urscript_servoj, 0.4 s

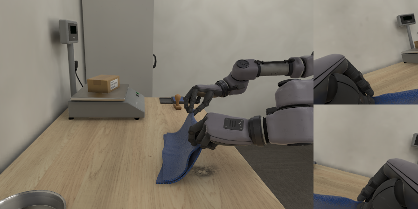R joints -15 -3 101 52 -24 -33, 461 -148 109, 47 45 -76, 86 -5 51, 2, tips 15 38 125, 21 53 126, 5 56 124, -12 43 56, -28 40 51. L joints -12 -4 99 57 -29 -40, 472 118 109, 44 -49 -75, -85 2 -52, 1, tips 15 -40 125, 21 -55 127, 5 -58 125, -12 -43 56, -28 -40 51. Torso joints 718. Base. Camera 574 704 367, 2 -96 -27, -100 -2 2
servoj([-0.2636, -0.0480, 1.7659, 0.9123, -0.4262, -0.5823]) # right
rq_move(249) # right
set_thumb([0.015, 0.038, 0.125]) # right
set_index([0.021, 0.053, 0.126]) # right
set_middle([0.005, 0.056, 0.124]) # right
set_ring([-0.012, 0.043, 0.056]) # right
set_little([-0.028, 0.040, 0.051]) # right
servoj([-0.2090, -0.0705, 1.7199, 0.9949, -0.4982, -0.7003]) # left
rq_move(252) # left
set_thumb([0.015, -0.040, 0.125]) # left
set_index([0.021, -0.055, 0.127]) # left
set_middle([0.005, -0.058, 0.125]) # left
set_ring([-0.012, -0.043, 0.056]) # left
set_little([-0.028, -0.040, 0.051]) # left
set_torso([0.718])
set_base([0.000, 0.000, 0.0000])

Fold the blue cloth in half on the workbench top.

servoj([-0.3438, 0.0245, 1.6739, 1.4299, -0.3374, -1.0587]) # right
rq_move(255) # right
set_thumb([0.016, 0.052, 0.120]) # right
set_index([0.020, 0.042, 0.123]) # right
set_middle([0.005, 0.053, 0.123]) # right
set_little([-0.027, 0.040, 0.051]) # right
servoj([-0.2880, -0.0014, 1.6279, 1.4178, -0.4244, -1.0971]) # left
rq_move(255) # left
set_thumb([0.016, -0.056, 0.120]) # left
set_index([0.020, -0.044, 0.122]) # left
set_middle([0.005, -0.053, 0.123]) # left
set_base([0.000, 0.000, 0.0001])
